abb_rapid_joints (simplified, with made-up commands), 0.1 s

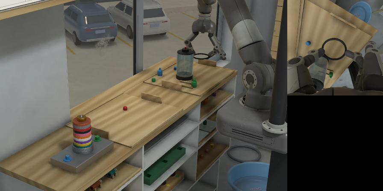R joints 22 37 -30 82 -2 78 78, 521 -415 96, 1 0 -100, -91 -41 -1, 61, tips 0 -44 168, 30 104 173, 0 41 167, -30 106 172. Torso joints 664. Base. Camera -487 1555 812, 52 -76 -39, -82 -57 1
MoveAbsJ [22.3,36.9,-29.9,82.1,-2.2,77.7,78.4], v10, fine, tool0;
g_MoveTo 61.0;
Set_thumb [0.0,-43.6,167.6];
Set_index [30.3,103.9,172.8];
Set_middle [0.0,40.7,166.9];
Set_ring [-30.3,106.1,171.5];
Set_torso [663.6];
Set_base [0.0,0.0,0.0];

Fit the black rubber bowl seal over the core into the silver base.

MoveAbsJ [22.3,34.9,-30.5,79.5,-4.8,83.1,77.1], v300, fine, tool0;
g_MoveTo 46.0;
Set_thumb [0.0,-36.6,165.8];
Set_index [30.3,109.1,169.6];
Set_middle [0.0,29.8,163.9];
Set_ring [-30.3,108.4,170.5];
